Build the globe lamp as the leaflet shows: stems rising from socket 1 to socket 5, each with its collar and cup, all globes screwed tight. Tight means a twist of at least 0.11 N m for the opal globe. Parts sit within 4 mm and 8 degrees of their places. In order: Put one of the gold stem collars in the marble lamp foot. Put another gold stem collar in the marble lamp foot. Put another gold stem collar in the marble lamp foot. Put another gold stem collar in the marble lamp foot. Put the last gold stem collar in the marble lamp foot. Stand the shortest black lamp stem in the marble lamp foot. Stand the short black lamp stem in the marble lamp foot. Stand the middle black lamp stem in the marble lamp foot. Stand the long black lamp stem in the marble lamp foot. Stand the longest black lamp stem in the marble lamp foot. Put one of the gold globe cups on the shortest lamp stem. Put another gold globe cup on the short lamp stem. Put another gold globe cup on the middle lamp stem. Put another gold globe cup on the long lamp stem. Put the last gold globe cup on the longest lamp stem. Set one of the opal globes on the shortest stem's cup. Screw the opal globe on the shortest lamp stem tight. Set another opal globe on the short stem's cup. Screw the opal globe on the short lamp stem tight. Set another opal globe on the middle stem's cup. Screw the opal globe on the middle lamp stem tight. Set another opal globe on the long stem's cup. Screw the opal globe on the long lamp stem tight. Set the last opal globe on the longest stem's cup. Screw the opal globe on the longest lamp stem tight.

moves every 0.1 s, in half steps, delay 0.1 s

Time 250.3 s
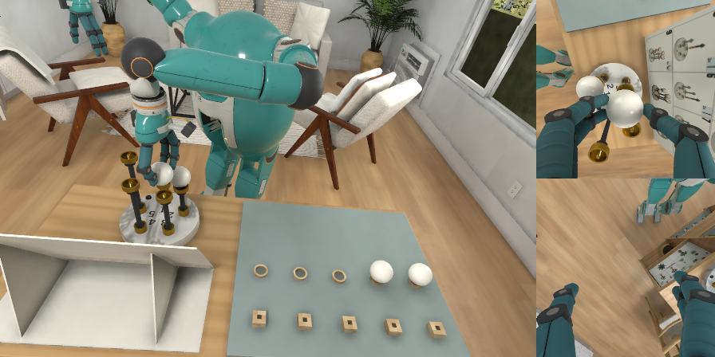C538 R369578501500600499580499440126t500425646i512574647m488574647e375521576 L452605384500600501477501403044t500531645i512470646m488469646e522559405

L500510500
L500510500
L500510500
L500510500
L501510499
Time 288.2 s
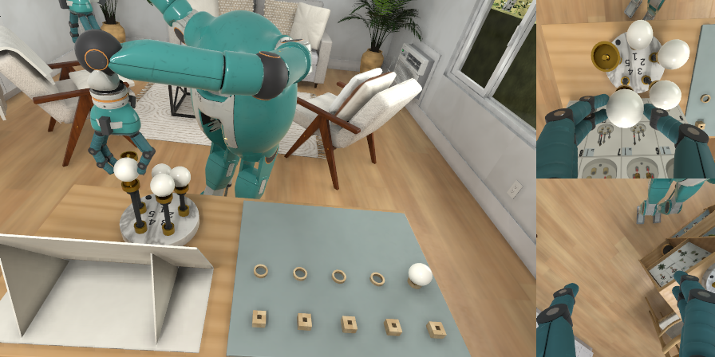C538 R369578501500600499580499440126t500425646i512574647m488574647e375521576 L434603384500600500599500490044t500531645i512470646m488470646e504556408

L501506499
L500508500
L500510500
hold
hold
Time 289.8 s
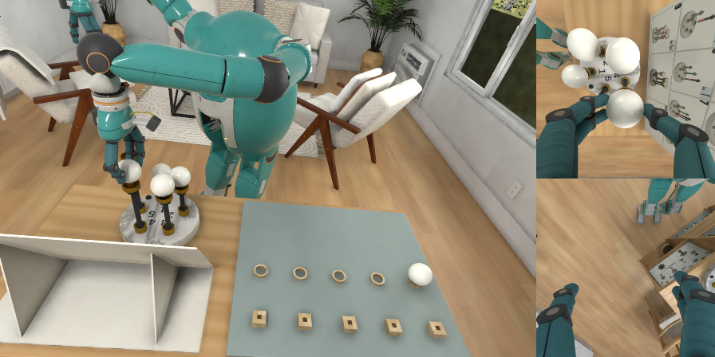C538 R369578501500600499580499440126t500425646i512574647m488574647e375521576 L435604384500600500492500400043t500531645i512470646m488470646e504558408

L500506500501608499500
L501506501501608501500
L501504501501608501500
L500504500501608499500
L500506500501608499500
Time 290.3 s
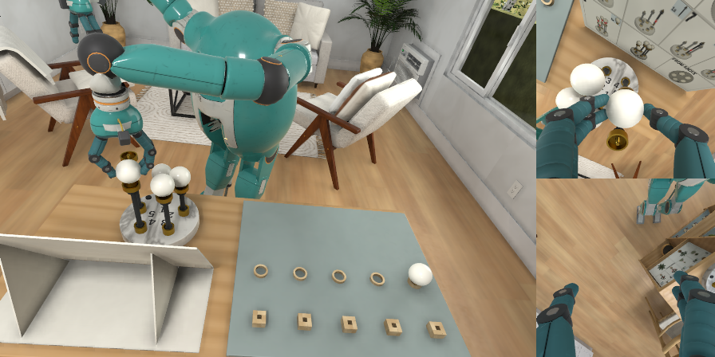C538 R369578501500600499580499440126t500425646i512574647m488574647e375521576 L435605384500600500411500454043t500531645i512470646m488470646e504559408

L501506501501608499500
L503504500500608500500
L501506499500608500500
L501506499499608499500
L500504500500608497500
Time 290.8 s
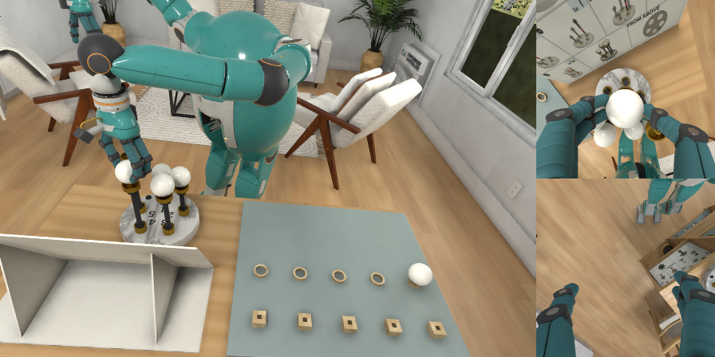C538 R369578501500600499580499440126t500425646i512574647m488574647e375521576 L435605384499600500414499552043t500531645i512470646m488470646e504560408

L500504500500608497500
L501506499500608500500
L501506499500608500500
L501504499500608500500
L501504499500608500500
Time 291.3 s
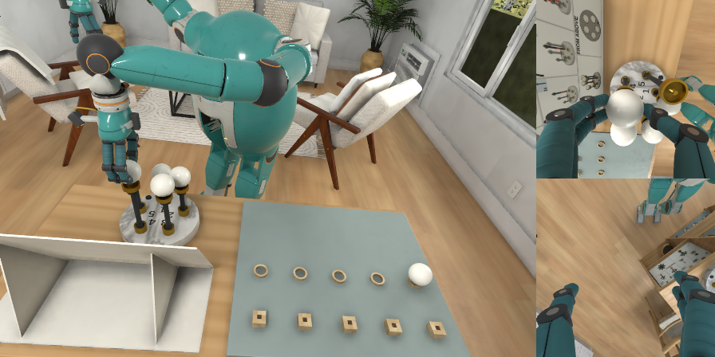C538 R369578501500600499580499440126t500425646i512574647m488574647e375521576 L435605384500600501509499600043t500531645i512470646m488470646e504560408

L500506497499608501500
L499506499499608501500
L500504500500600500500
L500504500500562500500
L499504499500524500500
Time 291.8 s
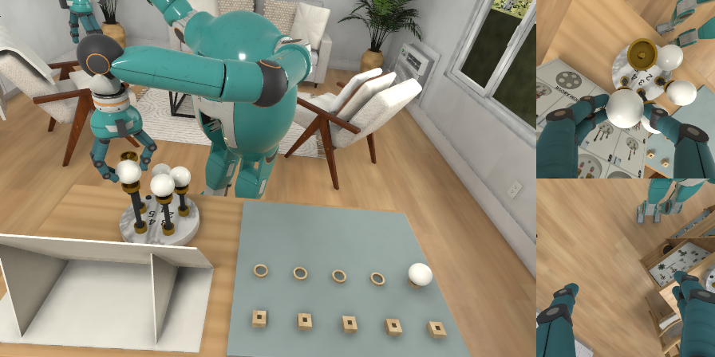C538 R369578501500600499580499440126t500425646i512574647m488574647e375521576 L435605384500600501586499551043t500531645i512470646m488470646e504560408

hold
hold
L500500500
hold
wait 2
L499504499500496500500t500482495i500514497m500514497
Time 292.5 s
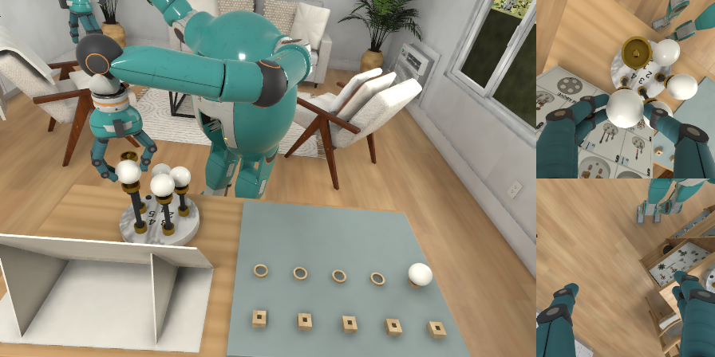C538 R369578501500600499580499440126t500425646i512574647m488574647e375521576 L435605384501600501589499546043t500531645i512470646m488470646e503560408

R500500500 L499506499500492500500t500492498i500506499m500506499
L500506500500480500500t500501500i500499500m500499500
L500506500499462499500t500502500i500498500m500498500
L501504499499434499500t500503500i500497500m500497500
L500502500500408500500t500503500i500496500m500496500
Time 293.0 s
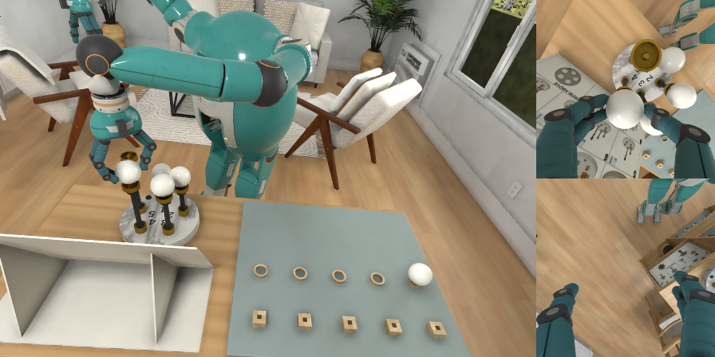C538 R369578501500600499580499440126t500425646i512574647m488574647e375521576 L435605384501600500576499565048t500533645i512468647m488468647e503560408

L500500500500396500500t500503500m500497500
L500500500500394500500
L500500500499394499500
L500500500499394499500i500499500m500499500
L499500501500396500500
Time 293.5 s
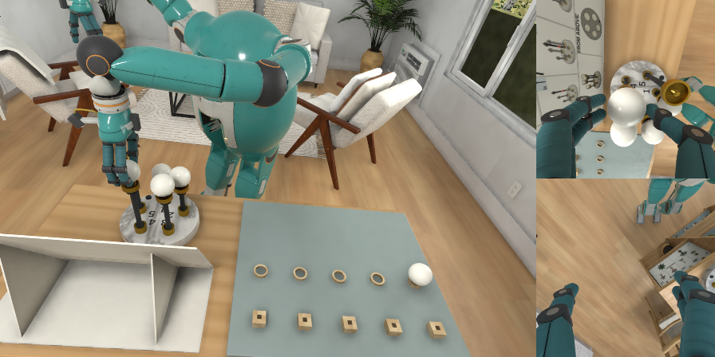C538 R369578501500600499580499440126t500425646i512574647m488574647e375521576 L435605384501600500487500599054t500536645i512465647m488465646e504560408

L500500500500396500500
L500500500499396499500
L500500500499394499500
L500502500500394500500
L500502500500394500500
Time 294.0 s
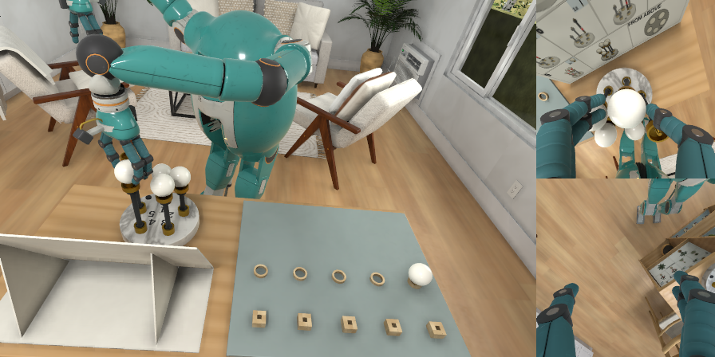C538 R369578501500600499580499440126t500425646i512574647m488574647e375521576 L435605384501600500415501552054t500536645i512465646m488465646e504560408

L500502500500396500500
L500500500500396500500
L500500500500396500500
L500500500500396500500
L500500500501394499500
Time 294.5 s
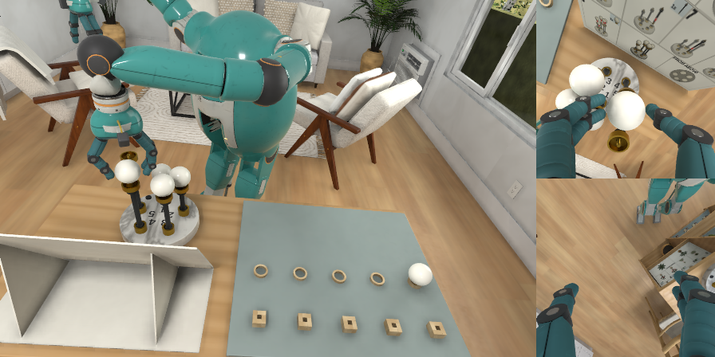C538 R369578501500600499580499440126t500425646i512574647m488574647e375521576 L435605384500600500410500456054t500536645i512465646m488465646e504559408

L500500500500394497500
L499500501499396499500
L499500501500396500500
L500500500500396500500
L501500499500394500500
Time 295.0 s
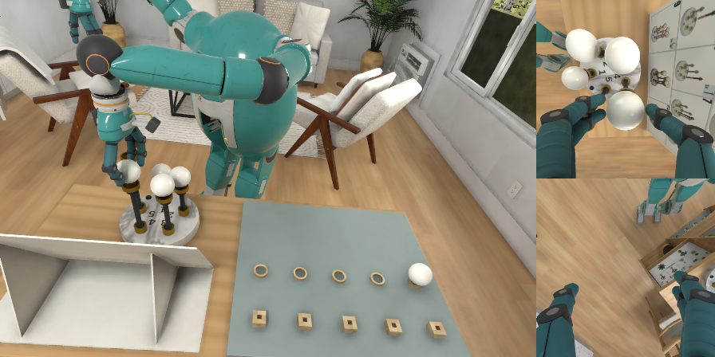C538 R369578501500600499580499440126t500425646i512574647m488574647e375521576 L435605384500600500499500400054t500536645i512465646m488465646e504559408

L500500500500394500500
L500500500499394499500
L500500500499396499500
L500500500500396500500
L500500500500394500500
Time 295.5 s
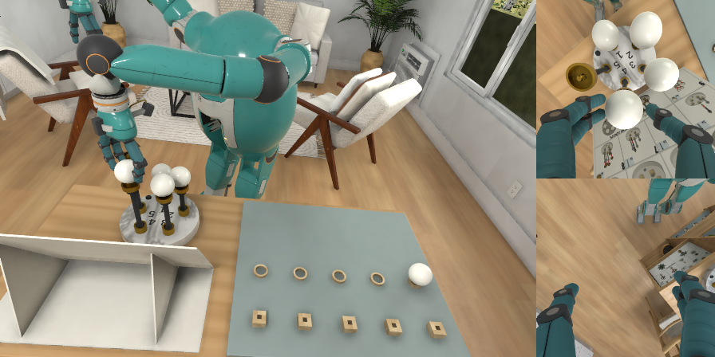C538 R369578501500600499580499440126t500425646i512574647m488574647e375521576 L435605384501600500584499445054t500536645i512465646m488465646e504558408

L500500500500402500500
L500500500500440500500
hold
hold
hold
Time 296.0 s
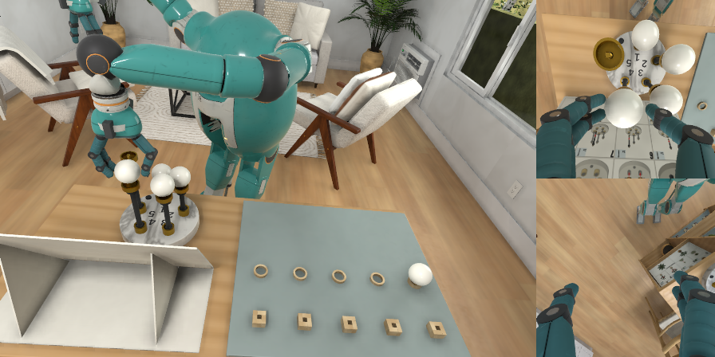C538 R369578501500600499580499440126t500425646i512574647m488574647e375521576 L435605384501600500600499500054t500536645i512465646m488465646e504558408

L500500500500504500500t500496500i500505500m500505500
L500500500500508500500
L500500500500520500500t500496500i500505500
L500500500500536500500t500496500i500505500m500505500
L500500500501566501500t500497500i500502500m500502500
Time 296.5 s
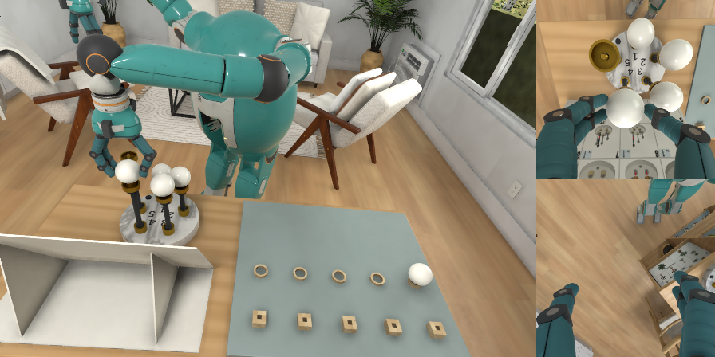C538 R369578501500600499580499440126t500425646i512574647m488574647e375521576 L435605384501600500599499488047t500533645i512469647m488469647e504558408

L500502500501592501500t500489498i500508498m500508498
L500502500500602500500t500482495i500514497m500513497
L500500500500606500500t500480494i500516496m500515496
L500500500500606500500t500479494i500517496m500516496
L500500500500604500500
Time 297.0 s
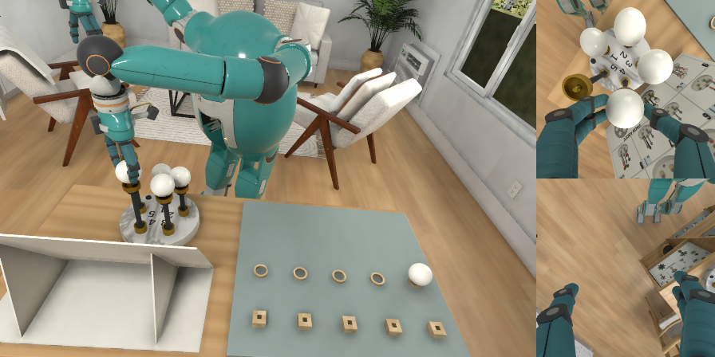C538 R369578501500600499580499440126t500425646i512574647m488574647e375521576 L435605384500600500553500415043t500531645i512470646m488471646e504558408

L500500500500606500500i500517496
L500500500500606500500
L500500500500606500500
L500500500501606501500
L500500500501604501500
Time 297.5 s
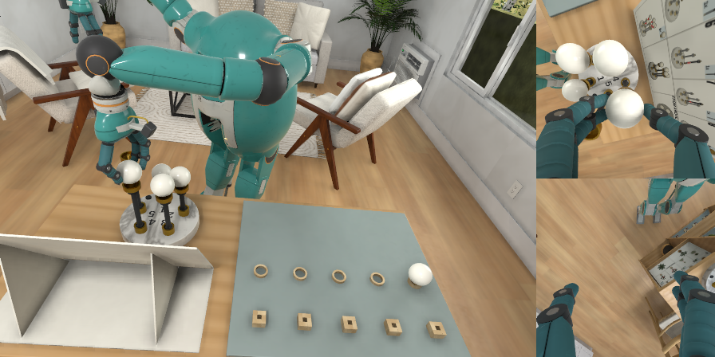C538 R369578501500600499580499440126t500425646i512574647m488574647e375521576 L435606384501600500456500410043t500530645i512470646m488471646e504559408

L501500501500604500500
L501500501500606500500
L500500500500606500500
L500500500500606500500
L500500500501604499500
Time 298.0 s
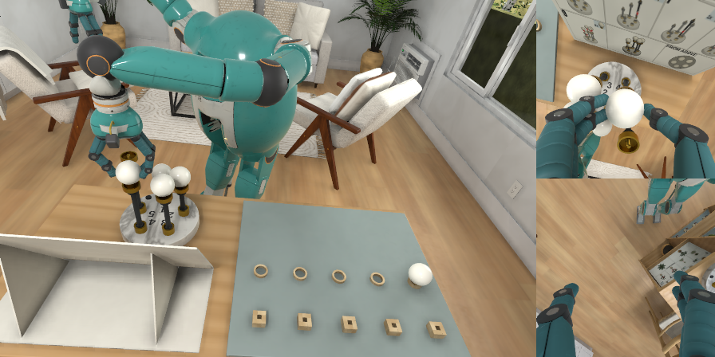C538 R369578501500600499580499440126t500425646i512574647m488574647e375521576 L435606384500600500401500489043t500530645i512470647m488471646e504560408

L500500500501604499500
L500500500500606500500
L503500500500606500500
L503500500500606500500
L500500500500606500500
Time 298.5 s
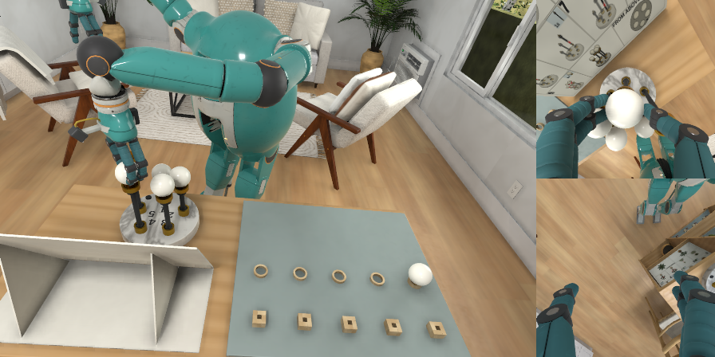C538 R369578501500600499580499440126t500425646i512574647m488574647e375521576 L435606384500600500437500578043t500530645i512470646m488471646e504560408

L500500500500604500500
L500500500500604500500
L500500500500606500500
L500500500500606500500
L500500500500604500500
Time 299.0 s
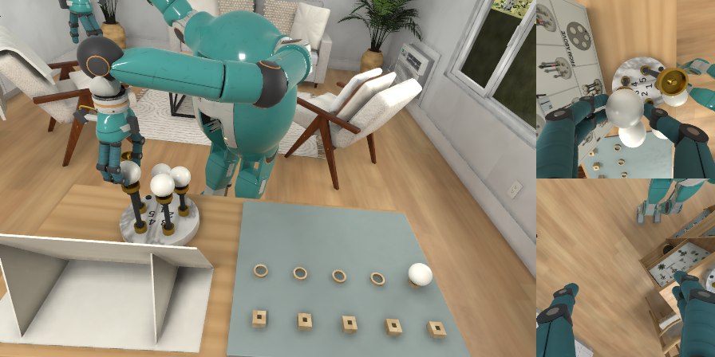C538 R369578501500600499580499440126t500425646i512574647m488574647e375521576 L435606384501600500532500595043t500530645i512470646m488471646e504561408

L500500500500604500500
L500500500500598500500
L500500500500560500500
L500500500500522500500
hold
